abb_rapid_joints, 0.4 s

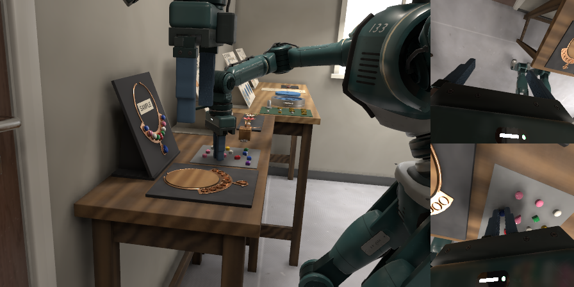R joints 81 35 -96 96 82 -80 31, 465 -138 20, -1 -1 -100, 52 -85 0, 12. L joints -21 116 27 95 115 -91 17, 412 435 263, 0 0 -100, 0 -100 0, 110. Torso joints 354. Base. Camera 309 927 349, 15 -95 -26, -99 -17 4
T_ROB_R: MoveAbsJ [81.1,34.5,-96.4,95.8,81.7,-80.0,30.7], vmax, fine, tool0;
T_ROB_R: g_MoveTo 12.3;
T_ROB_L: MoveAbsJ [-21.2,116.4,26.9,95.4,114.7,-90.8,16.5], vmax, fine, tool0;
T_ROB_L: g_MoveTo 110.0;
Set_torso [353.9];
Set_base [0.0,0.0,0.0];

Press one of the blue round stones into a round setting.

T_ROB_R: MoveAbsJ [83.4,33.6,-94.5,96.6,83.8,-83.1,32.0], vmax, fine, tool0;
T_ROB_R: g_MoveTo 7.4;
